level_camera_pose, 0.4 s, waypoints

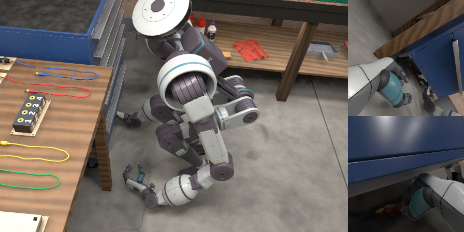R -383 1692 1578, -87 39 -30, -48 -51 71, 3, tips 21 42 153, 30 56 149, 5 75 155. L -114 1652 1168, -4 1 100, 98 -17 5, 34, tips 21 -31 153, 30 -85 155, 6 -85 155. Base. Camera 1734, 5 72 70, 100 -7 0
R404923645413539470452449571003t500500500i500500500m500500500 L472913542496501600598483505034t500500500i500500500m500500500 B500500500

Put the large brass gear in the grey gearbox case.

R407923643413539470452449571000t497520493i500498499m502481491
